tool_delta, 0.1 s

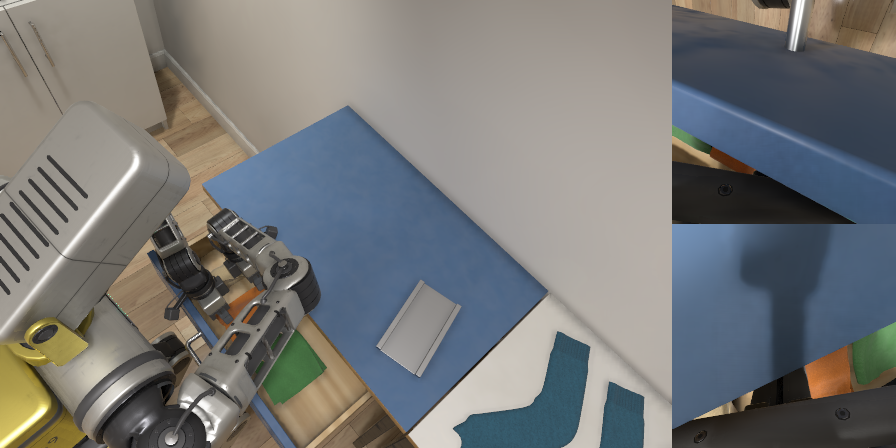R -72 1065 466, 35 91 -24, 55 -40 -73, 2. L -145 1097 390, 38 90 -21, -53 40 75, 3. Base. Camera 1789, 9 85 52, 99 -11 0

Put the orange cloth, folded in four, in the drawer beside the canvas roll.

R501498500500500500515 L500501498500500500515 B500500500
